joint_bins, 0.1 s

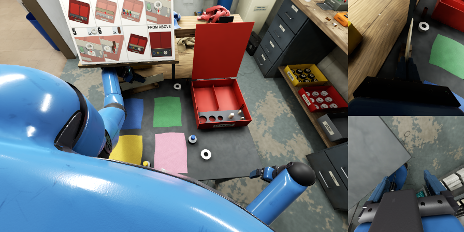R joints 21 -10 126 0 -115 -21, 336 -315 36, 0 0 -100, 0 -100 0, 94. L joints 44 36 59 45 -93 95, 596 499 84, 50 -50 -71, -70 -71 0, 8. Torso joints 656. Base. Head 26 60. Camera 90 29 765, 45 22 -87, 44 -90 0

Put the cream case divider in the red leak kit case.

128 128 128 128 128 128 255 128 128 129 128 128 128 0 128 128 128 128 128 128
